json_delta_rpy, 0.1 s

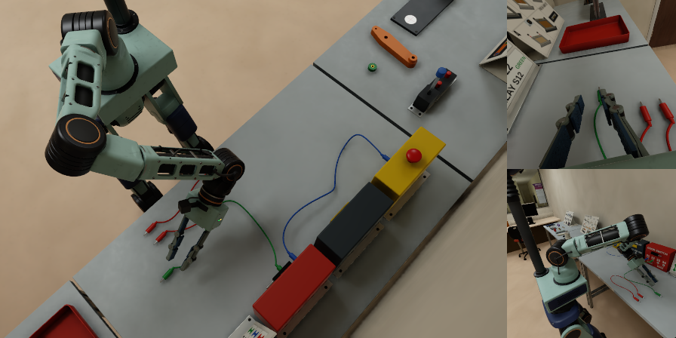R 493 -212 73, 11 -80 -59, -99 -14 1, 34. Base. Camera 823 -237 1174, -30 28 -91, 73 69 -3

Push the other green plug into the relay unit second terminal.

{"arm": {"position": {"x": -2.4, "y": -4.2, "z": -5.3}, "rotation": {"roll": 0.1, "pitch": 0.2, "yaw": -1.1}}}
